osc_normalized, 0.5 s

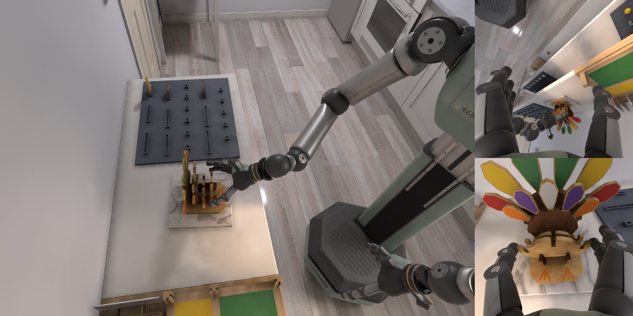R 687 -387 103, 76 -43 -49, -49 -87 0, 116, tips 0 -68 146, 23 78 145, 0 66 148, -23 89 140. L 504 84 184, 10 -41 -91, 97 24 0, 126, tips 0 76 145, 23 -74 147, 0 -74 147, -23 -74 147. Base. Camera 909 57 954, -34 -48 -81, -85 53 4

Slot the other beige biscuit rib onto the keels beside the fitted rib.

[-0.001, -0.002, -0.074, 0.000, 0.000, 0.000, -0.62, 0.000, 0.000, 0.000, 0.000, 0.000, 0.000, 0.000, 0.000, 0.000, 0.000, 0.000, 0.000, 0.000, 0.000, 0.000, 0.000, 0.000, 0.000, -1.00, 0.000, 0.000, 0.000, 0.000, 0.000, 0.000, 0.000, 0.000, 0.000, 0.000, 0.000, 0.000, 0.000, 0.000, 0.000]
